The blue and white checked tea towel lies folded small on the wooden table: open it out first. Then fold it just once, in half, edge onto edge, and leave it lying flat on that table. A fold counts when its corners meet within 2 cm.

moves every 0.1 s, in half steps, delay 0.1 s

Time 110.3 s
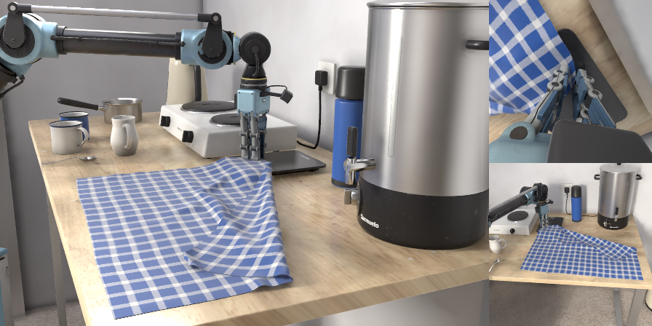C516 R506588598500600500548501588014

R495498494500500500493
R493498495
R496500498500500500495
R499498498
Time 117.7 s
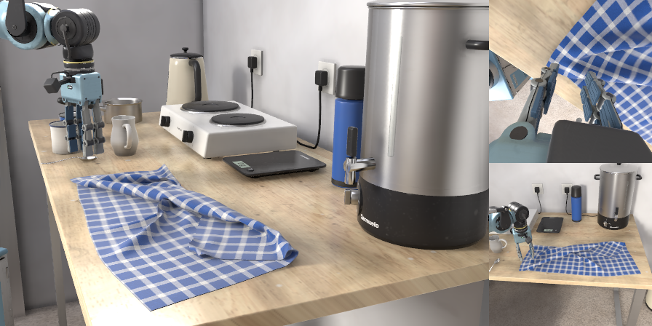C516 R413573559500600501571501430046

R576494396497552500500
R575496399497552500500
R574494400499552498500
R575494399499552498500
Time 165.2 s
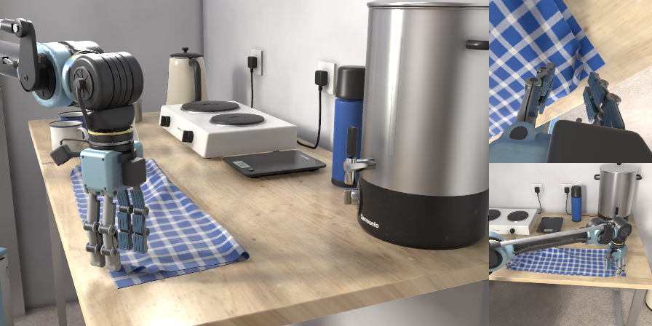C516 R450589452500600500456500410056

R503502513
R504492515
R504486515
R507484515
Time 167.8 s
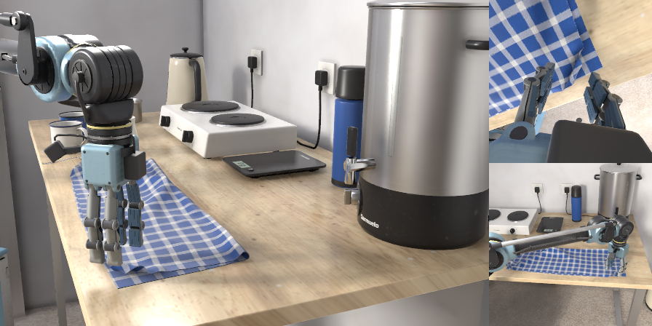C516 R450586451500600500474500403064

R492498478500450500500
R490498472500438500500
R489498468499430498500
R489496468499426498500
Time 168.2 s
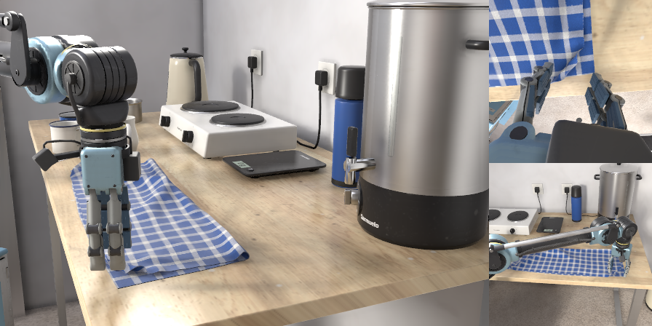C516 R448586446500600500512500401064

R489498468497426500500
R487498467497426500500
R489498468500428500500
R491498469500434500500
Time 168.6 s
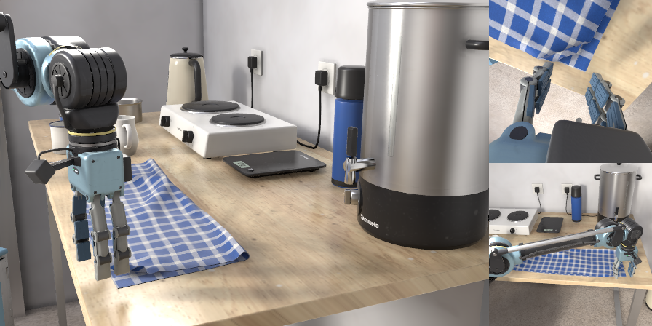C516 R446586438500600500566500425064

R492498478499448498500
R493496485499462498500
R495496491500480500500
hold
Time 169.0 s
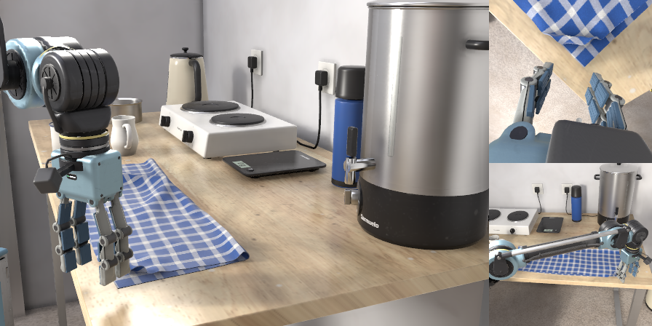C516 R445586434500600500585500447064

hold
hold
R503498507500516500492
R507498515500536500500
R513498523500554500500
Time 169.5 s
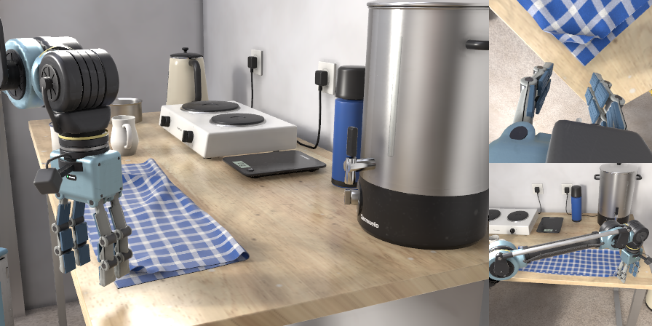C516 R446586435500600500581500441060

R516498526503568500500
R518500529503574500500
R518498529503576500500
R519498531503576500500
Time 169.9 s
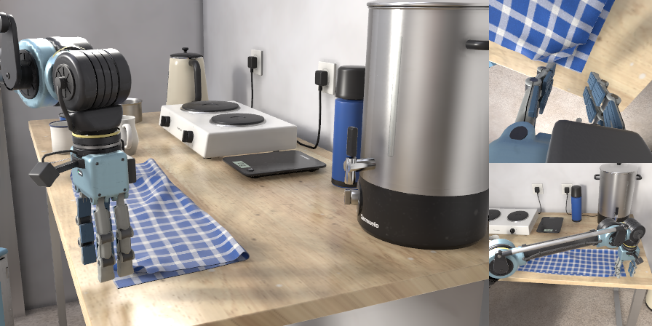C516 R449586439500600501550501413056

R518498529503576500500
R518498529503576500500
R518498529503576500500
R516498526503566500500
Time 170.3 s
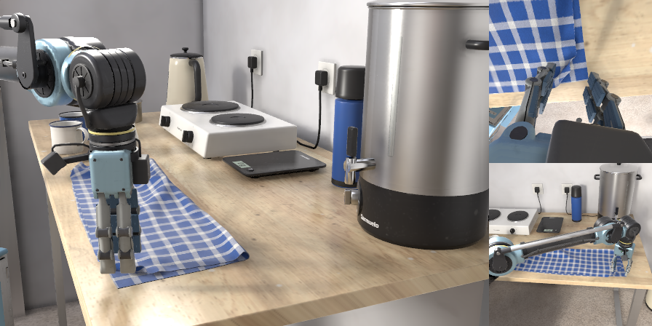C516 R453586446501600502489502401056

R512500521503554500500
R507512512502532499500
R503524507500512500500
R500524503500502500500
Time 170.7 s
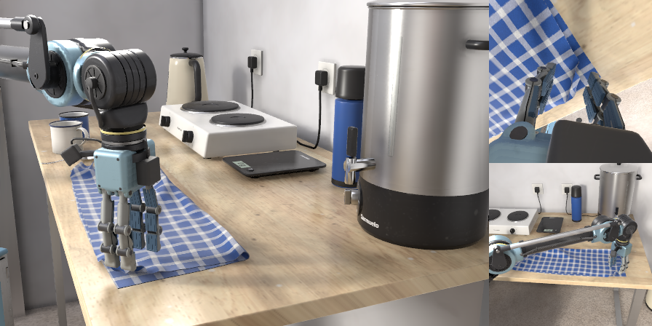C516 R456588449502600503459503409056

R500518503
R498508501
hold
hold
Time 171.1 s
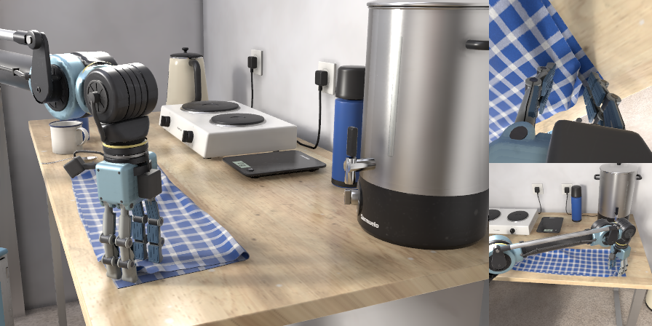C516 R456592450501600502458503409056

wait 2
R501500504
R503500507503500500500
R503498510
R502498509502498499500
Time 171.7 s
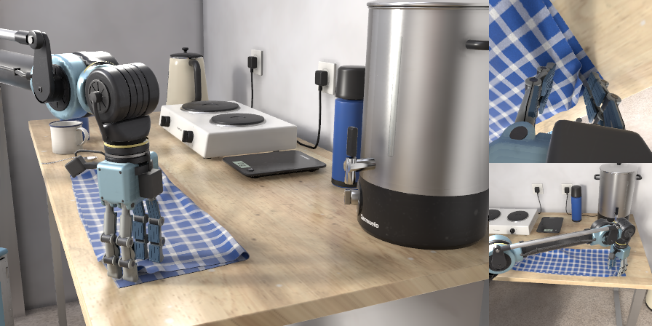C516 R457592451501600503458503410056

R502496509
R502494509
R502492509
R502490509
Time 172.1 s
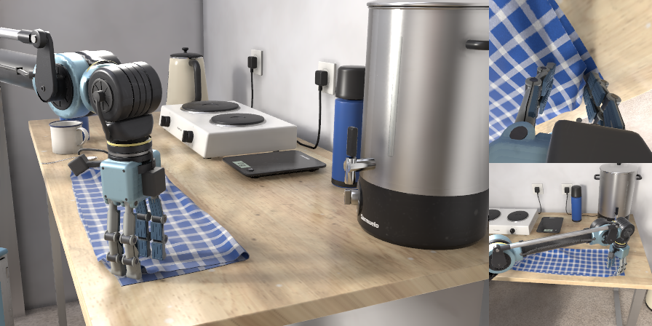C516 R458591453501600503458504409056

R503490510
R503490510
hold
R498496501
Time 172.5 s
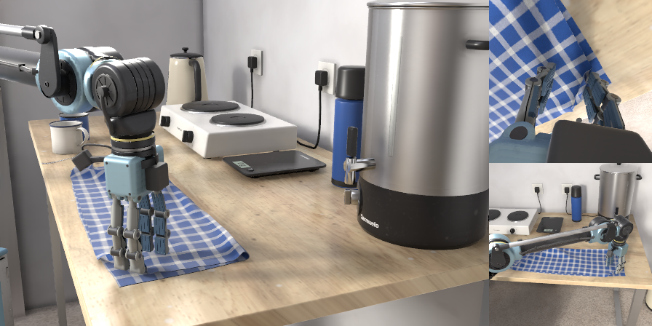C516 R458590454502600503458504409056

hold
hold
R499496506
R500496510500502500500
R502496512
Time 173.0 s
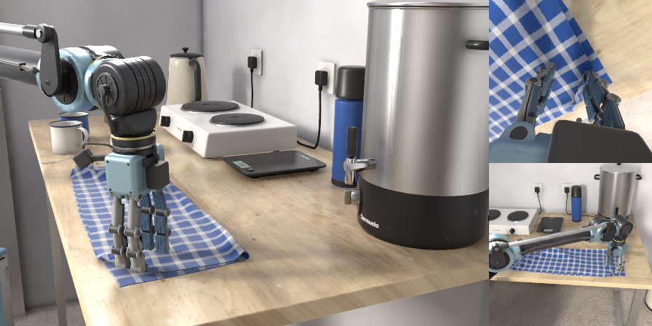C516 R459590455502600503458504409056

R503496510
R504494512
R504494515
R504492515
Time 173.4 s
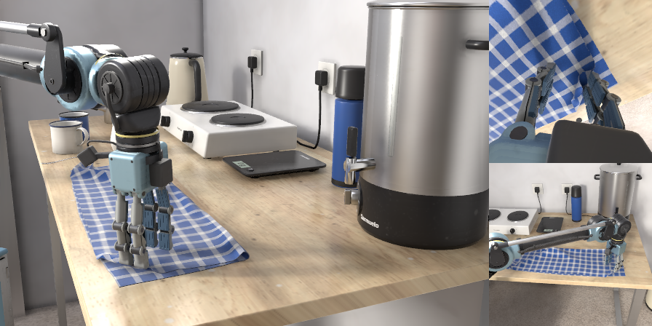C516 R460590457501600503457504410056

R504492515
R503494510
hold
hold
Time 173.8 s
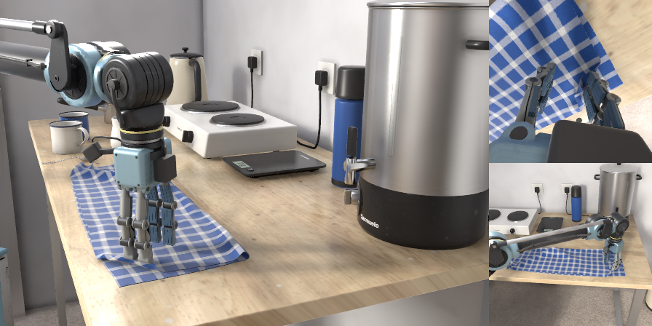C516 R461589460501600503458504410056

hold
R496502498
R496506495500498500490
R495506494
R495502494
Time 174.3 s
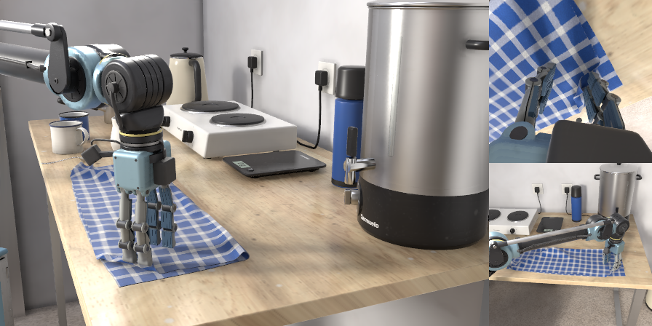C516 R460590459501600503458504409046

R496500495
hold
hold
R497498500500500500492
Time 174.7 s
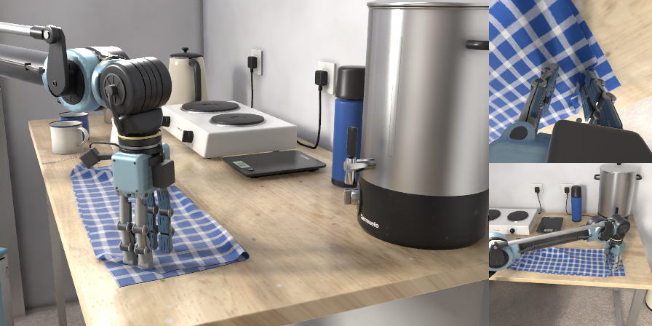C516 R460591458501600503458504409046

hold
R498496501
R498496501
R498496501499500498494
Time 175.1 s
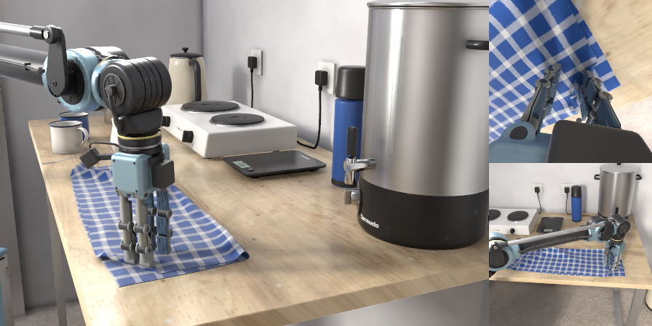C516 R460590458501600503458504409038

R498494501
R498492504
R501492504
hold
